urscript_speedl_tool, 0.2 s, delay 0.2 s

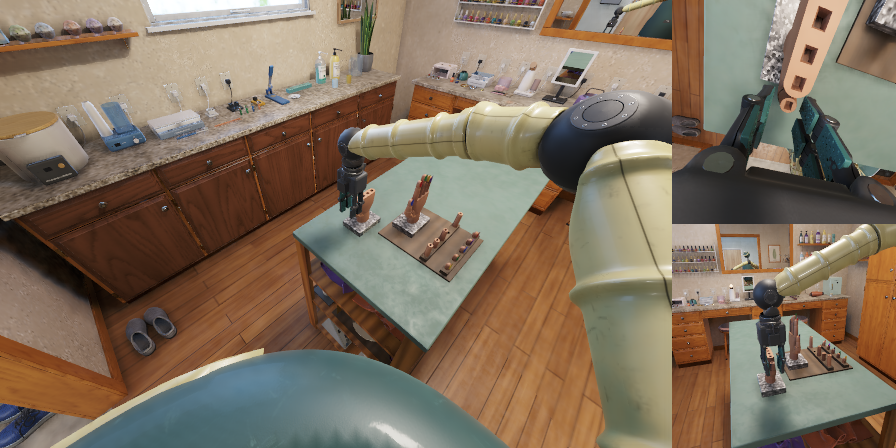R 50 560 624, 1 100 -1, 70 -1 -72, 34. Base. Camera 685, 0 72 70, 100 0 0

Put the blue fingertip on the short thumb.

speedl(in_tool([0.005, 0.003, -0.107, 0.00, 0.00, 0.00]), a=5)
rq_move(178)
set_base([0.000, 0.000, 0.00])
